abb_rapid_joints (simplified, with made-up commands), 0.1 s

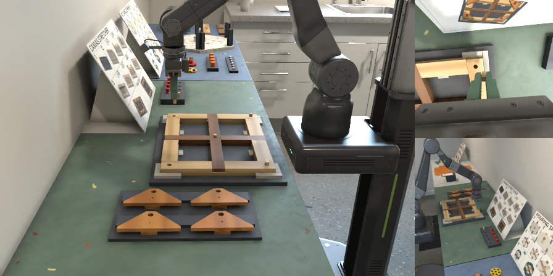R joints -1 34 92 0 54 1, 525 -58 946, 0 -1 -100, 0 -100 1, 9. Torso joints 455. Base. Camera 468 1238 1396, -3 -91 -42, -100 3 2
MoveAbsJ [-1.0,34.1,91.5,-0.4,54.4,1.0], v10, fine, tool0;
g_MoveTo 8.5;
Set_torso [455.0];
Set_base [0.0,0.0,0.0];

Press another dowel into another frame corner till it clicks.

MoveAbsJ [-3.2,34.8,92.3,0.0,52.8,3.0], v200, fine, tool0;
g_MoveTo 0.0;
Set_base [0.0,0.2,0.0];
